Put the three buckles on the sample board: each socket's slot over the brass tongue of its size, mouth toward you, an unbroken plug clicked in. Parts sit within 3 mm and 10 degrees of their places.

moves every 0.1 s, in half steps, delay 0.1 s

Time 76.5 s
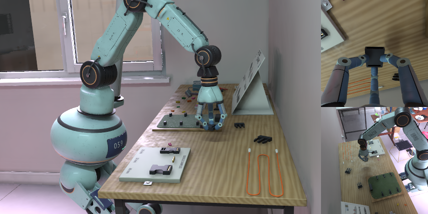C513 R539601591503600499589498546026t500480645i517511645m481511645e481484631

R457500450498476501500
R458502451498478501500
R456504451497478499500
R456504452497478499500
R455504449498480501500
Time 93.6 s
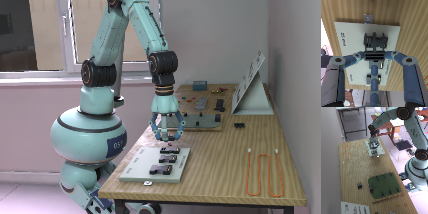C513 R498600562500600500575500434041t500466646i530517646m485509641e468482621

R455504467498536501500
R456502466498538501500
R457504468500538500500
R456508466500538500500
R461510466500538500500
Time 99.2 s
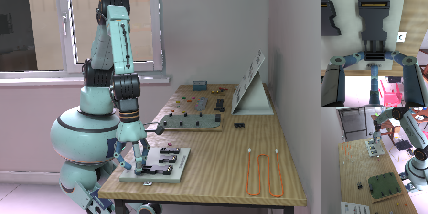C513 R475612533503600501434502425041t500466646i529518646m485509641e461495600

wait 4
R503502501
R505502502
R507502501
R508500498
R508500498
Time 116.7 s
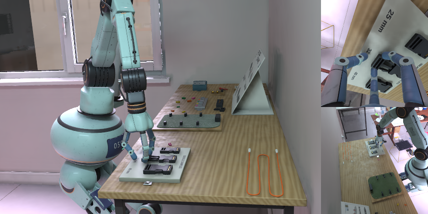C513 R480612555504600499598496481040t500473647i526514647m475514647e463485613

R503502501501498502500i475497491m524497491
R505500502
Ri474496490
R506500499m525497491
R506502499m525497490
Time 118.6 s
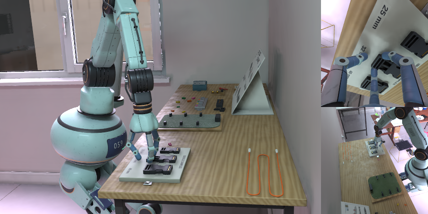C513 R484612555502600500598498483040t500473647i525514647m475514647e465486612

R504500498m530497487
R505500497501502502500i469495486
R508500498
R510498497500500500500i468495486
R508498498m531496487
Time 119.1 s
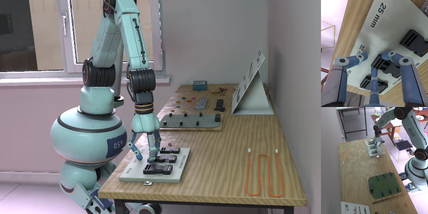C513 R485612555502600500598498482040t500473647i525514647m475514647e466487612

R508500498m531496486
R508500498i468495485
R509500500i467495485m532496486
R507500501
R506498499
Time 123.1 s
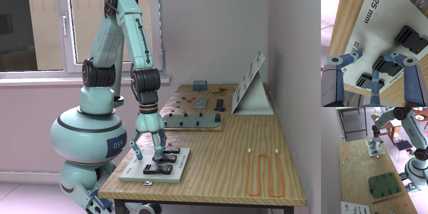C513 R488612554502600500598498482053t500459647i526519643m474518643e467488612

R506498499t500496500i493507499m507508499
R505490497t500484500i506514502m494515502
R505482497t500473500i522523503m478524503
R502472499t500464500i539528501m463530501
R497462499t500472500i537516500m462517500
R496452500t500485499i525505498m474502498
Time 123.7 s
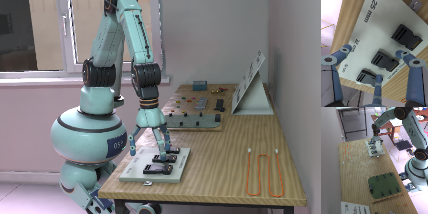C513 R489606554502600500598498482137t500422647i559547647m442549647e465485615

R496444502501500502500t500496499i511496499m488493499
R498442505i505495500m495493500
R500444509m498497500
R496444511i501498500
R492444515501500502500
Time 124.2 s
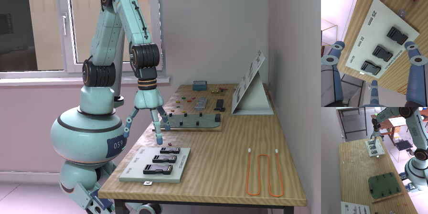C513 R488590555501600500598499482142t500418646i571542646m429541646e462478623

R491448518
R490450521
R489450523501500502500
R490452525
R489458523
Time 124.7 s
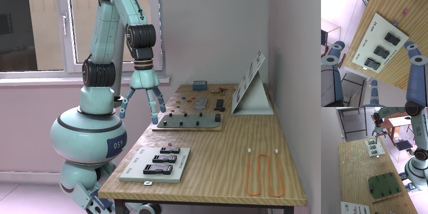C513 R485576561500600500598500482142t500418646i571541646m429541647e457472633

R490466521
R493476517
R494484514
R497492508
hold
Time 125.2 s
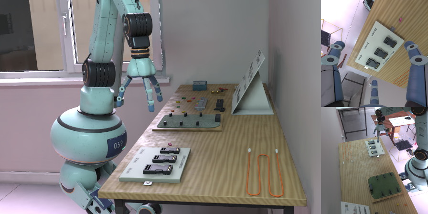C513 R483569566500600500598500482142t500418646i571541646m429541647e455470639

hold
hold
hold
hold
hold
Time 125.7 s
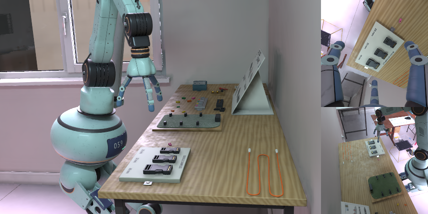C513 R483570566500600500598500482142t500418646i571541646m429541647e455470639

hold
hold
hold
hold
hold
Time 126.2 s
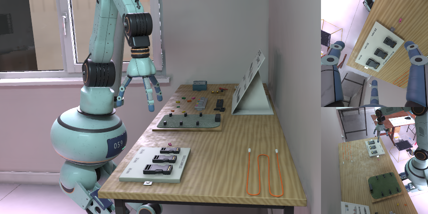C513 R483570566500600500598500482142t500418646i571541646m429541647e455470639

done
